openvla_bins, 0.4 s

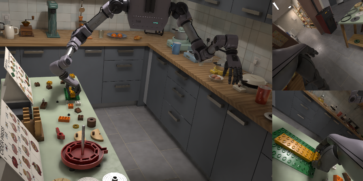R -429 21 1966, -10 91 40, 96 -1 27, 25, tips 14 26 124, 22 66 126, 5 66 125, -12 43 56, -28 41 51. L 527 -70 1669, -10 91 40, -9 -41 91, 96, tips 15 12 123, 26 -105 124, 5 -106 125, -16 -106 122, -40 -102 103. Base. Camera 1730, 10 -91 -40

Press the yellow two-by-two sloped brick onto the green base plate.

127 135 133 128 128 128 28 128 128 128 128 128 128 128 128 128 128 128 128 128 128 128 128 128 128 128 128 128 255 128 128 128 128 128 128 128 128 128 128 128 128 128 128 128 128 128 128
